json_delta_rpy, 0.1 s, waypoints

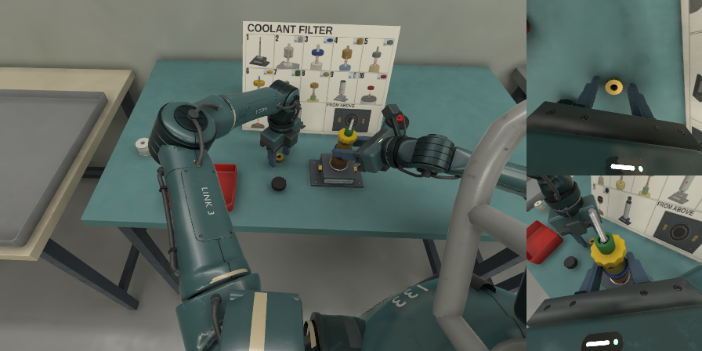R 525 40 961, 57 60 -56, 72 -69 1, 43. L 570 198 862, 0 0 -100, 78 -62 0, 51. Base. Camera 34 207 1483, 60 4 -80, 6 -100 0

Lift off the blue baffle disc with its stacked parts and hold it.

{"right": {"position": {"x": 0.3, "y": -0.5, "z": 11.1}, "rotation": {"roll": 0.4, "pitch": 0.0, "yaw": -0.6}, "grip": 0.31}, "left": {"position": {"x": -0.8, "y": 0.3, "z": 5.1}, "rotation": {"roll": -0.1, "pitch": 0.1, "yaw": 0.3}}, "base": {"forward": -0.5, "left": 0.2, "turn_left": 0.0}}
